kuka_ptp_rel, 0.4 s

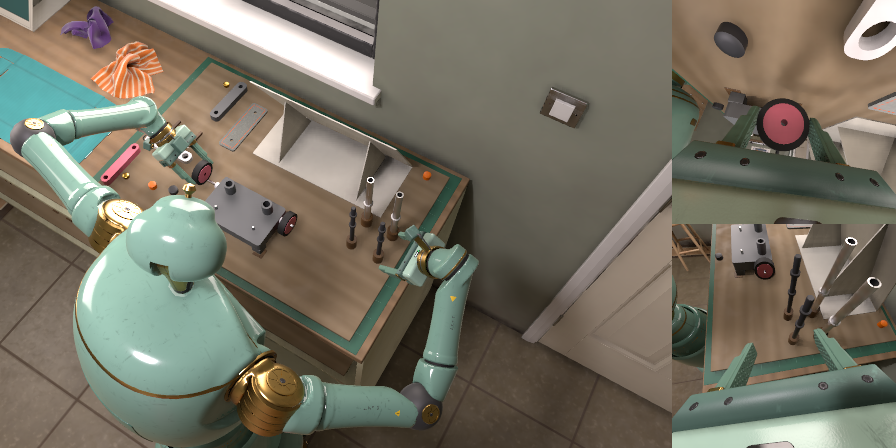R joints 65 40 -35 96 -116 109 80, 527 -151 990, -3 71 -70, 95 24 21, 81. L joints 62 99 -78 103 160 -67 -80, 371 420 871, 18 -68 -71, 97 25 0, 67. Torso joints 259. Base. Camera -4 -502 2248, 34 35 -88, 72 -69 0

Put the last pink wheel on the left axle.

R: PTP_REL {A1 0.01, A2 -0.01, A3 -0.02, A4 -0.06, A5 0.00, A6 0.00, A7 -0.04}
L: PTP_REL {A1 -1.20, A2 -1.91, A3 -1.50, A4 0.33, A5 -1.65, A6 4.06, A7 -2.05}
L: GRIP(57.0)
